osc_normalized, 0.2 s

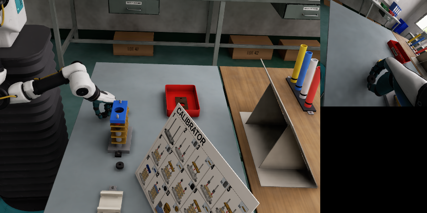R 383 -206 828, -1 0 -100, 74 67 0, 20, tips 15 27 124, 24 63 125, 6 62 125, -10 40 60, -21 40 54. Base. Camera 498 -1347 1683, 8 81 -58, 100 -8 3

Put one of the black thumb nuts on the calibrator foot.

[0.002, 0.000, 0.141, 0.000, 0.000, 0.000, 0.88, 0.000, 0.000, 0.000, 0.000, 0.000, 0.000, 0.000, 0.000, 0.000, 0.000, 0.000, 0.000, -0.001, 0.003, -0.006, 0.000, 0.000, 0.000]
